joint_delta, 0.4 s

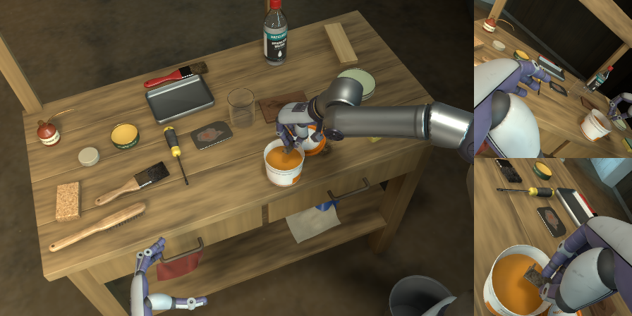R joints -8 26 90 -32 33 16, 614 -256 131, 0 -1 -100, 99 14 0, 6, tips 17 39 137, 23 63 138, 5 60 138, -12 56 134. L joints 15 31 72 60 70 -25, 561 202 201, -19 -93 -31, -98 20 0, 106, tips 15 27 126, 30 -130 128, 6 -131 128, -19 -131 124. Camera 172 389 1143, 42 -41 -81, -76 -65 -7

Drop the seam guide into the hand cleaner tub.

R499525549483431508494t502513496i499489496m500494497r500500500 Lt501501500m500500500r500499501
